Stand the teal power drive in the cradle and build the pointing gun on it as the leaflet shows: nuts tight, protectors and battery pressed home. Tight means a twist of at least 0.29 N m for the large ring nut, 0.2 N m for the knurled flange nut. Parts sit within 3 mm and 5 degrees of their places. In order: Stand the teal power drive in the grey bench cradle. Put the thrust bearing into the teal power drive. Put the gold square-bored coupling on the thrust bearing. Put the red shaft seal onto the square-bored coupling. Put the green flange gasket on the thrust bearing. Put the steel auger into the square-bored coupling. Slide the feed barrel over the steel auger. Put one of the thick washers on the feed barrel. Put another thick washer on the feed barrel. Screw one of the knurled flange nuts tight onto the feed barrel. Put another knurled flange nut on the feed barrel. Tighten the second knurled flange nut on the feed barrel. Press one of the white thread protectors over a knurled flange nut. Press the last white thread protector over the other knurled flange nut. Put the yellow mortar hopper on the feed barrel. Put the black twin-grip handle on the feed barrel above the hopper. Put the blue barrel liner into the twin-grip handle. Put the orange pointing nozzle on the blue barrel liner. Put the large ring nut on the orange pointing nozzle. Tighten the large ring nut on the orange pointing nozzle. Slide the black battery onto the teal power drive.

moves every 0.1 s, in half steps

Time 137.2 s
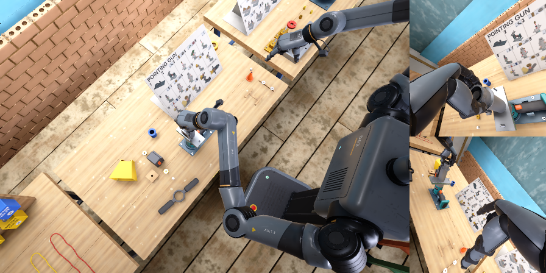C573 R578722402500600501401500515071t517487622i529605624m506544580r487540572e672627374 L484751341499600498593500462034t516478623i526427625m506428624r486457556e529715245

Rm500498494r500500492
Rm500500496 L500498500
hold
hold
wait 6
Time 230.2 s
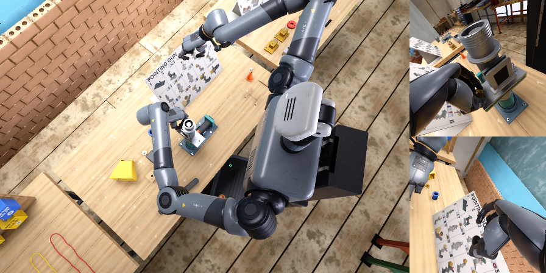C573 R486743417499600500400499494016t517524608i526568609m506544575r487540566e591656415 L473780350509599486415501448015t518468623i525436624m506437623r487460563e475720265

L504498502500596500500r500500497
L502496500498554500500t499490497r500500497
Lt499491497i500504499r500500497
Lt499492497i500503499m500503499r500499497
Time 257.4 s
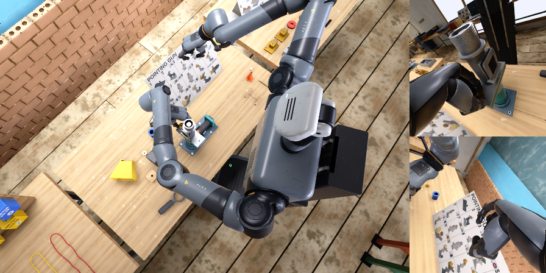C573 R486743417499600500400499494016t517524608i526568609m506544575r487540566e591656415 L473780350503599484401501488018t516471623i525436624m506437624r486457558e475709280

L498500498498426502500t500501500i500497500m500498500e468506420
L496500496500400500500t500501500m500497500
L496500494502392500500t501500500i500499500m500499500r500501502e471500378
L498500496502398500500t501498500m500501500r500503510
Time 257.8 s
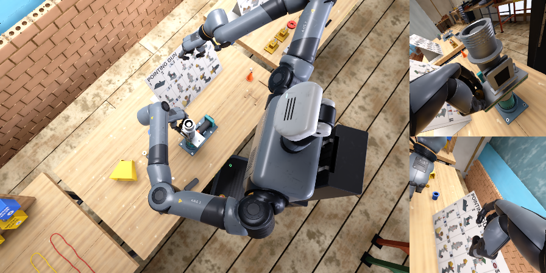C573 R486743417499600499400499494016t517524608i526568609m506544575r487540566e591656415 L473780350512599488429500430022t516473623i525433624m506435625r486457557e469709259

L500500498502406500500t501493499i500503500m500504499r500502509
L502500500502420500500t501489497i500505499m500506498r500501503
L502500500502456500500t501488497i500506499m500506498r500500497e496486462
L502500500502498500500m500506498r500500497
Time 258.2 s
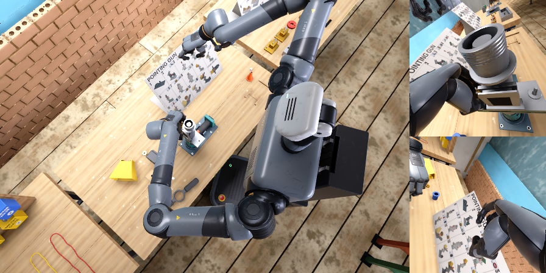C573 R486743417499600499400499494016t517524608i526568609m506544575r487540566e591656415 L473780350517599496475500403016t516469623i525436624m506437624r487460563e467707244

L500500500500542500500t502488497m500507498r500500497
L502500502500574500500t502493498i500502499m500505498r500500497
L502500504500592498500t501494498m500504498
L504500502500602498500r500499498
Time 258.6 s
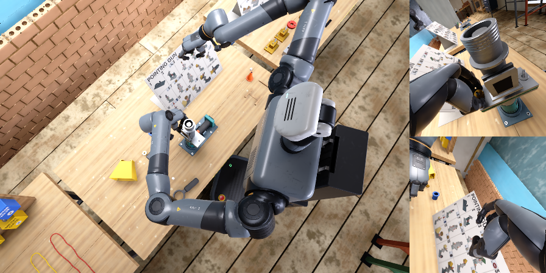C573 R486743417499600500400499494016t517524608i526568609m506544575r487540566e591656415 L473780350513599489433500425016t517469623i525436624m506437624r487460559e469709257

L504500500500606500500t500492498m500504499r500499498
L504498500500606502500t500490497i500503499m500505498e535486620
L504498500498574502500t500496499i500501500m500502499r500501500
L502498500498526502500t501500500i500499500m500500499r500501501
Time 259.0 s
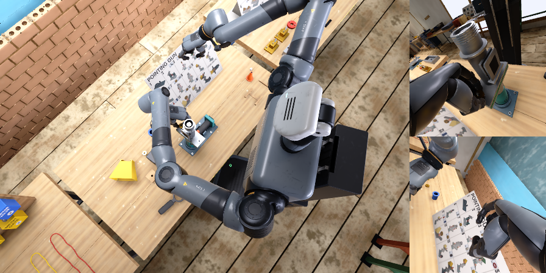C573 R486743417499600499400499494016t517524608i526568609m506544575r487540566e591656415 L473780350503599484401501486016t517470623i525436624m506437624r487459557e475708279

L500500498500470502500t500501500i500498500m500498500
L498500496500422502500t500501500i500497500m500497500
L496500494500400500500t500501499i500497500m500497500e465504388
L496500496500392500500t500501500i500498501m500500501r500500505
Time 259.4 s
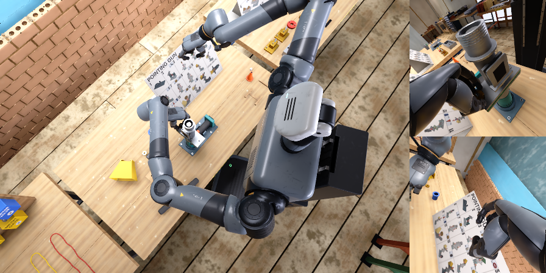C573 R486743417499600500400499494016t517524608i526568609m506544575r487540566e591656415 L473780350510599486417500444022t517472623i525433624m506435624r487460558e470709265

L498500498500398500500i500502501m500502501r500500508
L500500498502406502500t500501501e486482410
L500500498502422502500t500499500i500499500m500501500
L502498498502460498500t500495499i500500499m500502499r500499500
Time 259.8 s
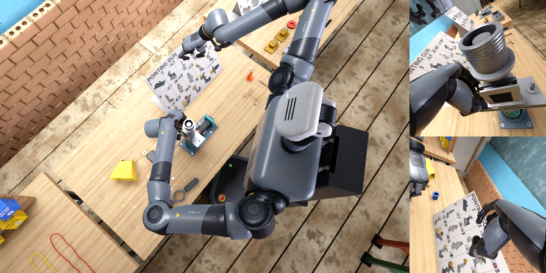C573 R486743417499600499400499494016t517524608i526568609m506544575r487540566e591656415 L473780350516599494471499404022t517473623i525434625m506436625r487460566e467706246

L500500500502502498500t501488498i500504499m500505498r500500497
L496502502502544500500t501487497i499506498m500507497
L498500502500576502500t500493498i500503499m500505498r500500497
L502498504500594500500t500494498i500504499r500500497
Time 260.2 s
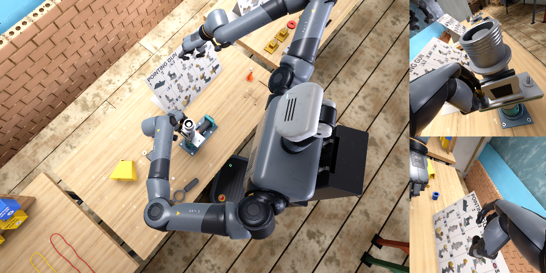C573 R486743417499600500400499494016t517524608i526568609m506544575r487540566e591656415 L473780350514599491447500415015t518468623i525436624m506437624r487459563e468708252

L502498504500604500500t500492498m500506498e519504612
L502498502500608500500t500490497i500504499r500500497
L502498500500604500500t500492498m500505499
L502498500498568500500t500497499i500501499m500502499r500499500
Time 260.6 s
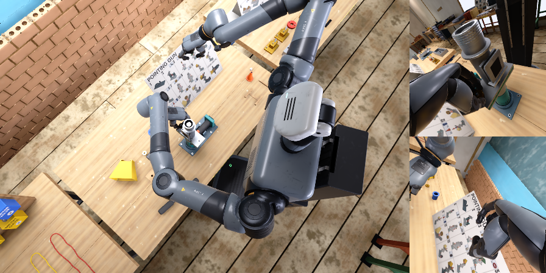C573 R486743417499600500400499494016t517524608i526568609m506544575r487540566e591656415 L473780350505599485403501477015t518468623i525436624m506437624r487459559e474709276

L502498500498522502500t500501500i500499500m500499500r500500502
L500498498498466502500t500501500i500498500m500498500e482496466
L498500498500420502500t500501500i500498501m500497500
L498500496500398500500t500501500i500497501m500497500
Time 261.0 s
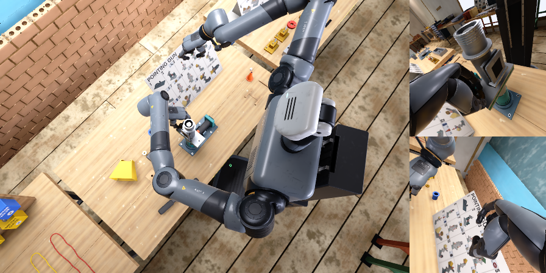C573 R486743417499600499400499494016t517524608i526568609m506544575r487540566e591656415 L473780350507599485408500460020t518472623i525435624m506436624r487459561e471708271

L498500496500392500500t499501501i500499501m500501501r500501505e473496380
L498500496500400500500t499500500i500499500m500500501
L500500498502408500500t500495499i500502499m500502499r500500503e486474416
L502500498502426500500t501489498i500505499m500505498r500499498
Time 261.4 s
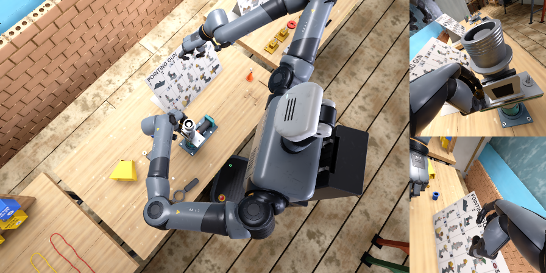C573 R486743417499600500400499494016t517524608i526568609m506544575r487540566e591656415 L473780350516598493461499408020t517471623i525433624m506435625r487460566e467706249

Lt501487497i499507499m500506498r500500497
L502500500502506500500r500500497
L500502502500546500500t502489497m500506498r500500497
L502500504500576500500r500500497
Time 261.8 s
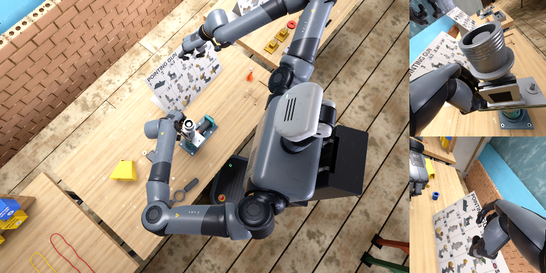C573 R486743417499600500400499494016t517524608i526568609m506544575r487540566e591656415 L473780350516599493461500408015t517468623i525435625m506437624r487460562e467705248

L504500502500592500500t501491498m500504499r500500497
L504500502500602500500t500493498i500504499m500503499r500500497
L504500502500606500500t500494498i500503499m500502499e529500622
L504500500498604500500t500496499i500502499m500501499r500499499
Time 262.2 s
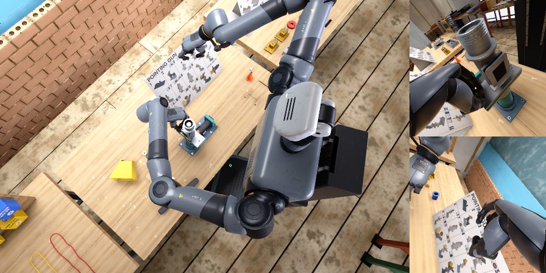C573 R486743417499600500400499494016t517524608i526568609m506544575r487540566e591656415 L473780350508599486409501459016t517469623i525436624m506438624r487460558e471708270

L504498500498570500500t500498500i500501500m500501500
L502498498498522502500t500499500i500499500m500500501r500500501
L498500498498466502500t500499500m500498501
L496502496500420502500t500500499i500497500m500497500e464502414
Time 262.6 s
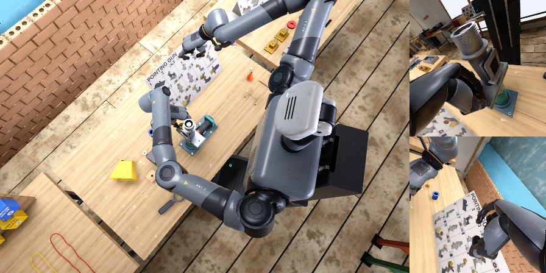C573 R486743417499600499400499494016t517524608i526568609m506544575r487540566e591656415 L474780350505599484403501477019t517472624i525435624m506437625r487459559e474708277

L496500496500398502500t500501499i500497500m500497499
L498500496500392500500t500499500i500501500m500501500r500500507
L500500496500400500500t500497500i500501500m500501500e480486396
L500500496502408500500t501492499i500503500m500504500r500500504
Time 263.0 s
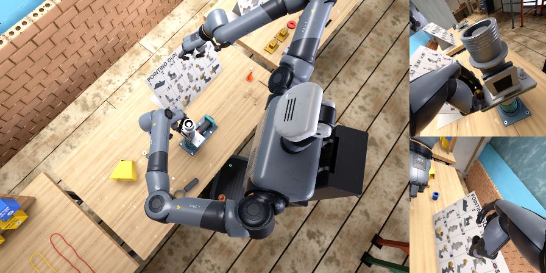C573 R486743417499600500400499494016t517524608i526568609m506544575r487540566e591656415 L473780350514598490445499416019t517471623i525434624m506436625r487460564e467707253

L500500498502426500500t501488497i500504499m500505498r500499498e490470438
L502500500502462500500t501488497i500505499m500506498r500500497
L502500502502502500500i500505499m500507498r500500497
L500500502500544500500t502489497r500500497e506522528
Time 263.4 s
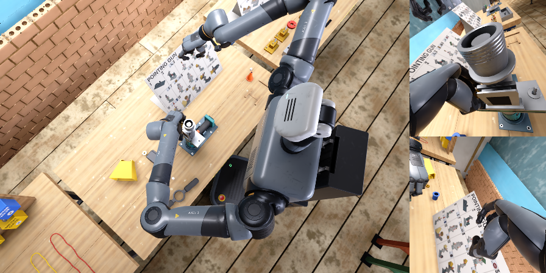C573 R486743417499600500400499494016t517524608i526568609m506544575r487540566e591656415 L473780350517598495472500404016t516469623i525435624m506437624r487459562e466703246

L502500502500572500500t502490497m500505498
L502500502500590500500t501493498i500503499m500504498r500500497
L504500502500602500500t500495499i500502499m500502499r500499497
L504498502500606500500t500496499
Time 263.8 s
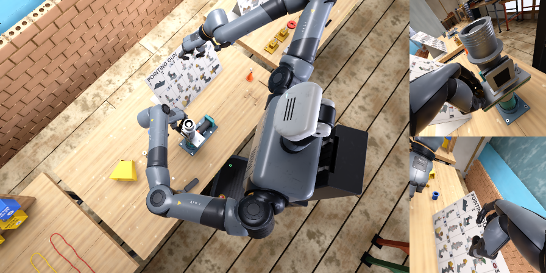C573 R486743417499600500400499494016t517524608i526568609m506544575r487540566e591656415 L473780350510599487420501440016t517469623i525435624m506438624r487459558e469709263

L504498500498606500500r500499499e539490622
L504498500498574500500t500498500i500501500m500501500r500500501
L502498500498526502500t500499500i500499501m500500499r500501501
L498500498500470502500t500500499i500498501m500499500
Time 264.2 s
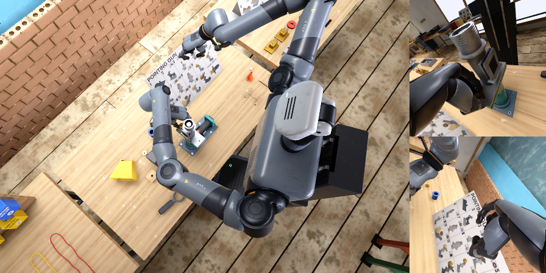C573 R486743418499600499400499494016t517524608i526568609m506544575r487540566e591656415 L474780350503599484401501488018t517472624i525435624m506438624r487458558e475708280

L496502496500422502500t500500499i500497500m500497500e466506414
L496500496500398502500t500500499i500497499m500497500
L498500496500392502500i500501500m500500501r500501505e469494382
L498500498500398500500t500497500m500501500r500501508
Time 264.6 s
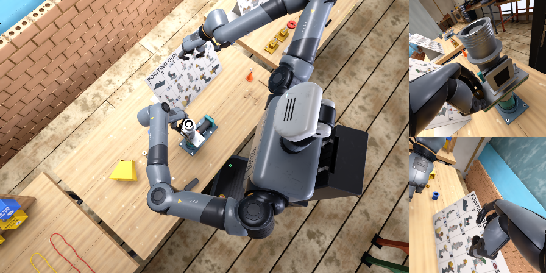C573 R486743417499600499400499494016t517524608i526568609m506544575r487540566e591656415 L473780350512599488430500428021t517472623i525433624m506435624r487459560e468708259

L498500498502410500500t501493499i500505500m500504499r500500505
L500500498502424500500t501488498i500506499m500505498r500499499e490470436
L502500498502458500500t501489497i500505498m500505498r500500497
L502500500502498500500t502488497i500506498m500505498r500500497
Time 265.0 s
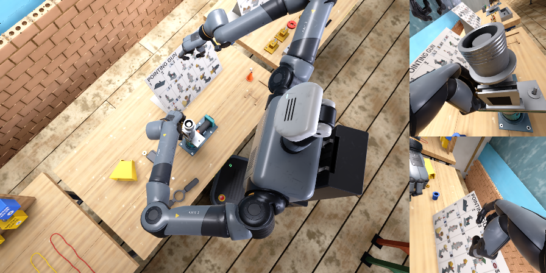C573 R486743417499600500400499494016t517524608i526568609m506544575r487540566e591656415 L473780350517598495475500403016t516469623i525436624m506437624r487459563e466703246

L502500502500540500500t502489497m500506498r500500497e506520524
L502500502500570500500
L502500502500588500500r500500497
L504500502500600500500r500499497
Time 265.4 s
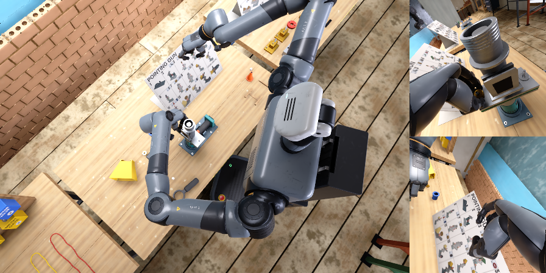C573 R486743417499600500400499494016t517524608i526568609m506544575r487540566e591656415 L473780350513599489435500424015t517468623i525435624m506438624r487459560e468708256

L504498502500606500500
L504498500500608500500e537492624
L504498498498580500500t501490497m500503499r500499499
L502498498498536500500i500505499
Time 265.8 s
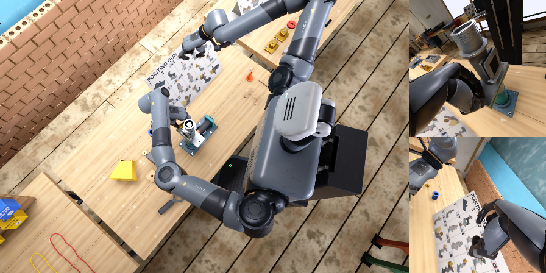C573 R486743417499600500400499494016t517524608i526568609m506544575r487540566e591656415 L473780350504599484401501486015t517469623i525436624m506439624r487458557e475708279

Lt501491498r500499499
Li500504499m500502500
Lt500492498
L500500498500498504500t500496499i500502500m500501500
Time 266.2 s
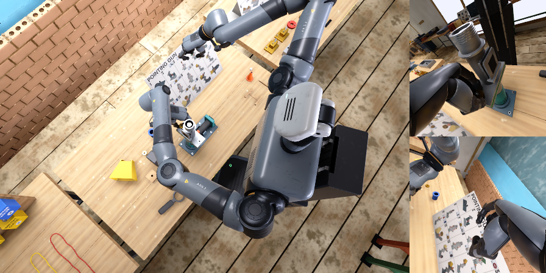C573 R486743417499600500400499494016t517524608i526568609m506544575r487540566e591656415 L474780350504599484400502490016t517470623i525436624m506438624r486457556e476708281

L500500498500494504500t501500500i500499500m500500499
L498500498500466502500t500501500m500499500
L496500498500426502500t501501500i500498500m500498500e468506418
L496502496500400502500t501500499i500497500m500497500
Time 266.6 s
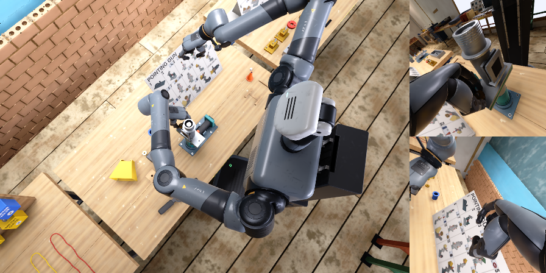C573 R486743417499600499400499494016t517524608i526568609m506544575r487540566e591656415 L474780351506599485407500464020t517473624i525435624m506437624r486457556e472708272

L496502494500390500500t500499500i500499501m500499501r500501503e469496378
L496500494500394500500t500496499i500501500m500501500r500503510
L498500496502406500500t500492498i500504499m500504499r500502508
L500500498502420500500t501487497i500506498m500506498r500500502e490474432
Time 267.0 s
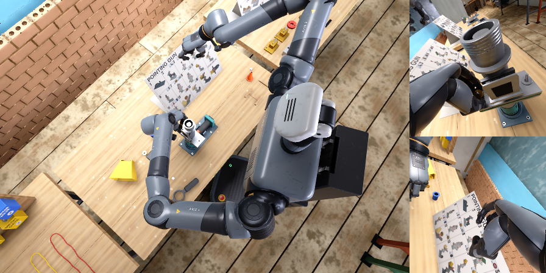C573 R486743417499600500400499494016t517524608i526568609m506544575r487540566e591656415 L473780350515598492457499410018t517470623i525435624m506436624r487460564e467706249

L500498500502456500500r500500497
L500498500502496500500m500506498r500500497
L498500502502538500500i500504499m500507497r500500497
L500500502500570500500t501489497r500500497
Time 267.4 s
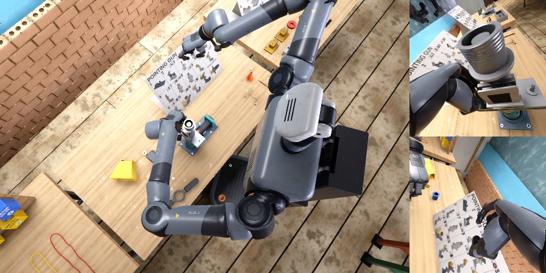C573 R486743417499600500400499494016t517524608i526568609m506544575r487540566e591656415 L473780350516599494463500407016t517469623i525436624m506436624r487459561e467705248

L502500502500590500500m500507498
L502500502500602500500i500505499r500499498
L504498502500606500500e527500618
L504500502498606500500t500490497m500505498r500499499
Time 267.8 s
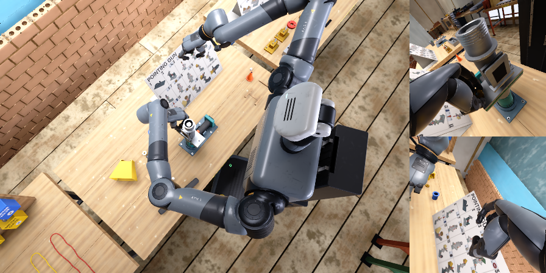C573 R486743417499600500400499494016t517524608i526568609m506544575r487540566e591656415 L473780350508599486410501455016t517469623i525436624m506437624r487459558e471708268

L504500500498578500500t500495499i500502500m500503499
Lt500499500i500499500m500499500r500501501
L500500498500476502500t500500499i500498500r500501501
L498500498500426502500t500500499i500497500m500497500e466500422
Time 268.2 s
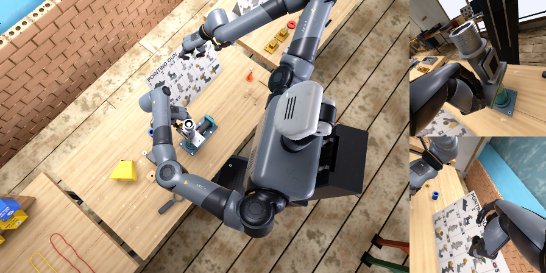C573 R486743417499600499400499494016t517524608i526568609m506544575r487540566e591656415 L473780350504599484402501480019t517471624i525436624m506437624r487459558e474708277

L498500496500400500500t500501500i500497500m500497500
L498500496500394500500i500499500m500499500r500500502
L498500496500400500500t500499500m500501500r500500508e478484394
L500502496500408500500t500494499i500503500m500504500r500500506
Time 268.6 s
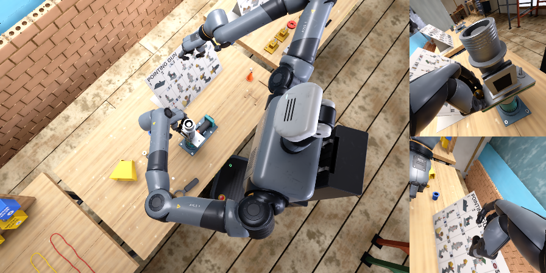C573 R486743417499600500400499494016t517524608i526568609m506544575r487540566e591656415 L473780350514599490442500418021t517472623i525434624m506435624r487460561e467707254

L500500498502420500500t500489497i500505499m500505498r500499501
L502498498504454500500t501489497i500505499m500506498r500500497
L502500500502492500500t501490497i500505499m500506498r500500497
L500500502500536500500r500500497
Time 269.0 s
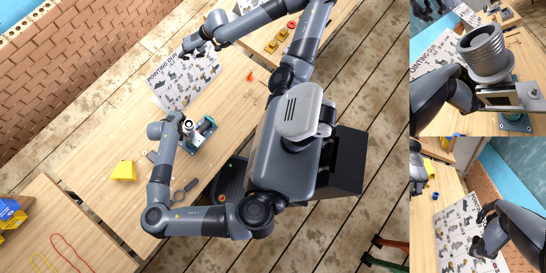C573 R486743417499600500400499494016t517524608i526568609m506544575r487540566e591656415 L473781350516599496474500403015t516468622i525436624m506437624r487459562e466703246

L500500502500570500500t502493498i500504499m500504499r500500497
L502500502500588498500t501494499
L502498502500598500500t501493499r500499497
L504500500500606500500t501491498i500505499m500504499
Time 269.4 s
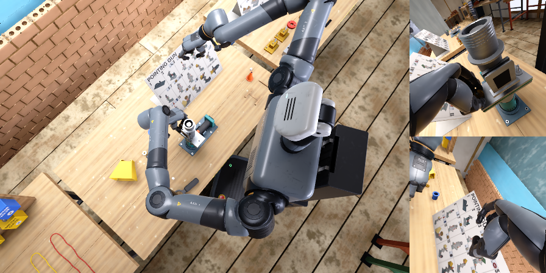C573 R486743417499600500400499494016t517524608i526568609m506544575r487540566e591656415 L473780350511599488423501436015t517469623i525436624m506437624r487459559e469708261

L504500500498608500500t501490497
L504500500498582500500t500495498i500502499m500502499
Lt500501500i500499500m500499500r500501501
L500500498498482502500i500498500e492494482
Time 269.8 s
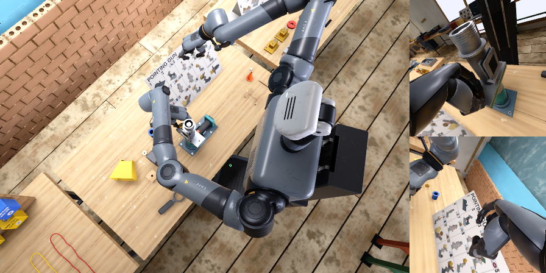C573 R486743418499600499400499494016t517524608i526568609m506544575r487540566e591656415 L473781350504599484401502488017t517471623i525437624m506438624r487458557e475708280

L498500496500432504500t500501500i500497500m500497500
L496500494500402502500i500497500m500497500e461500388
L496500496500392500500t500501500i500497500m500496500
L498500498500398500500t500499500m500499500r500501509
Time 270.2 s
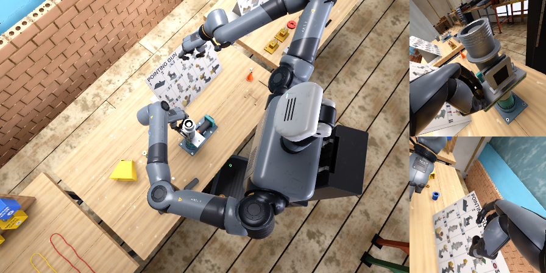C573 R486743417499600500400499494016t517524608i526568609m506544575r487540566e591656415 L473780350512598487427500432022t517472623i525433624m506434624r487459558e469708260

L500502498500406502500t500495499i500502500m500503500r500501508e484478408
L500500498502418502500t501489498i500505499m500505499r500499503
L502498498504450500500t501488497i500506499m500506499r500500497
L502498500504488498500r500500497
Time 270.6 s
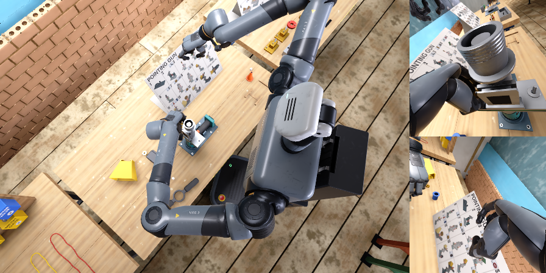C573 R486743417499600499400499494016t517524608i526568609m506544575r487540566e591656415 L473781350517599495475500403016t516468623i525435624m506436624r487459563e466704245

L500500502500532500500i500505499m500505498r500500497
L502500504500566500500t502490497r500500497
L504500504500586500500i500506499
L504498502500600500500m500504499r500499497
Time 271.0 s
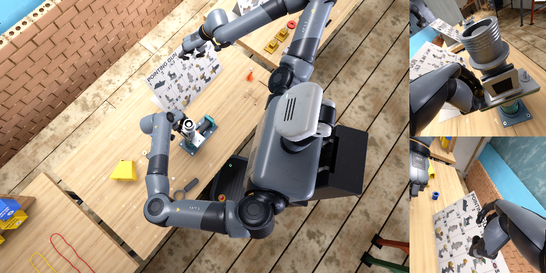C573 R486743417499600500400499494016t517524608i526568609m506544575r487540566e591656415 L473781350513599490438500422015t517468623i525435624m506437623r487460560e468707255

L504498502500606500500
L504498500500606500500
L504498500498586500500t500494498i500503499m500502499
L504498498498542502500t500499500i500500499m500500499r500501501
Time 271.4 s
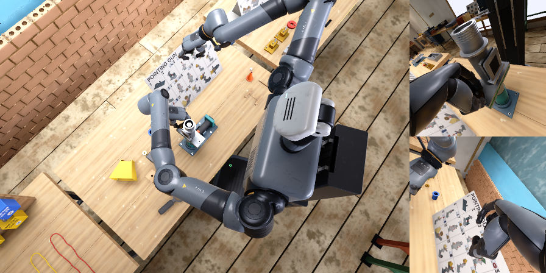C573 R486743417499600500400499494016t517524608i526568609m506544575r487540566e591656415 L473781350504599484401501484015t517469623i525435624m506438623r487459558e474709278

L502500498498488502500t500501500i500499500m500499500e494494490
L498500498500436502500i500497501m500497501
L496500496500404502500t500500499i500496501m500497501e462502394
L498500494500392500500m500497500
